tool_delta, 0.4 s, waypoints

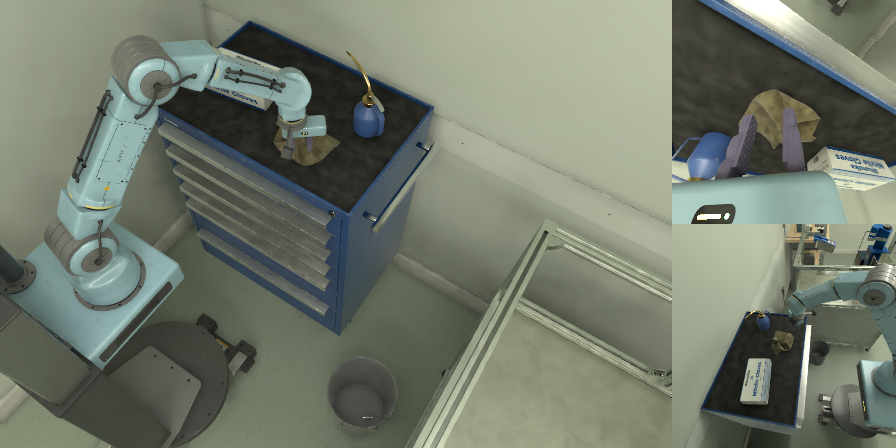R -79 1032 878, 0 100 1, -99 0 -12, 31. Base. Camera 2095, 2 85 53, 100 -2 0

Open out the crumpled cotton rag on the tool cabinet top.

R499499502500500500500 B572500500
